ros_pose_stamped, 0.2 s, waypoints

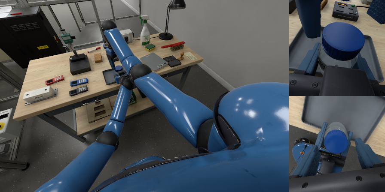R 738 -123 151, 0 0 -100, 52 -86 0, 74. L 747 -121 61, 94 0 -34, 0 -100 0, 65. Camera 98 -31 614, 55 -25 -80, -41 -91 0
right_pose: {position: {x: 0.7384, y: -0.1227, z: 0.1511}, orientation: {x: 0.963, y: 0.268, z: 0.000, w: 0.001}}
right_gripper: {position: 0.0739}
left_pose: {position: {x: 0.7467, y: -0.1209, z: 0.0608}, orientation: {x: -0.820, y: 0.000, z: -0.572, w: 0.001}}
left_gripper: {position: 0.0650}

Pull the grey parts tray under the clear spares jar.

right_pose: {position: {x: 0.7384, y: -0.1226, z: 0.1511}, orientation: {x: 0.963, y: 0.268, z: 0.000, w: 0.001}}
left_pose: {position: {x: 0.7466, y: -0.1240, z: 0.0614}, orientation: {x: -0.820, y: 0.000, z: -0.572, w: 0.001}}
left_gripper: {position: 0.0556}
